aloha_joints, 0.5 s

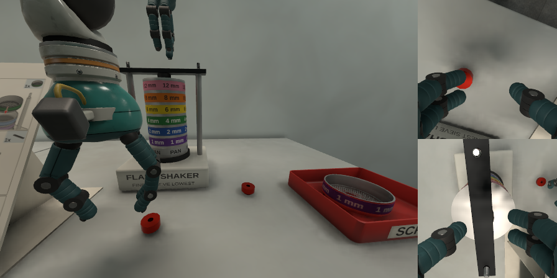R joints 134 35 -78 52 109 -106 -118, 573 -32 327, 0 1 -100, -98 22 0, 42, tips 0 -30 145, 12 29 146, -12 29 147. L joints 123 50 -98 122 97 -66 9, 379 50 75, 0 -2 -100, -9 100 -2, 44, tips 0 31 146, 12 -30 147, -12 -30 147. Torso joints 420. Base. Head -16 14. Camera 191 -25 201, 93 -27 -25, -27 -96 0
[2.151, 0.873, -1.712, 2.123, 1.689, -1.157, 0.164, 0.35, 0.000, 0.031, 0.146, 0.012, -0.030, 0.147, -0.012, -0.030, 0.147, 2.337, 0.603, -1.366, 0.910, 1.904, -1.842, -2.054, 0.33, 0.000, -0.030, 0.145, 0.012, 0.029, 0.146, -0.012, 0.029, 0.147, 0.420, 0.000, 0.000, 0.000, -0.279, 0.251]

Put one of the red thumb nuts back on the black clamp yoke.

[2.153, 0.834, -1.703, 2.077, 1.700, -1.163, 0.156, 0.35, 0.000, 0.031, 0.145, 0.012, -0.029, 0.147, -0.012, -0.030, 0.147, 2.330, 1.001, -1.324, 1.451, 2.011, -1.849, -1.882, 0.34, 0.000, -0.031, 0.145, 0.012, 0.030, 0.146, -0.012, 0.030, 0.147, 0.419, 0.000, 0.000, 0.000, -0.277, 0.251]
